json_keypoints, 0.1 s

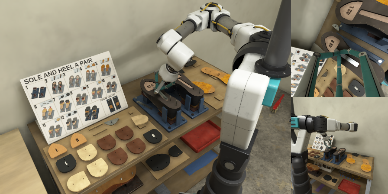R 425 -185 140, 46 -25 -86, -80 30 -51, 2, tips 0 -2 198, 9 4 199, -10 4 198. Base. Camera -23 621 823, 42 -66 -62, -84 -54 0
{"arm": {"points": [369.8, -155.2, 242.7, 433.3, -188.0, 145.7, 415.8, -181.5, 134.5], "thumb": [0.0, -1.8, 197.5], "index": [8.8, 4.1, 198.8], "middle": [-9.6, 4.2, 198.4]}, "base": [0.0, 0.0, 0.000]}

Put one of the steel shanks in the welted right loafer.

{"arm": {"points": [371.2, -158.9, 240.3, 432.0, -189.1, 140.9, 415.9, -182.5, 131.1], "thumb": [0.0, -0.1, 196.9], "index": [3.6, 1.5, 196.7], "middle": [-4.7, 2.5, 196.5]}, "base": [0.1, 0.0, 0.000]}
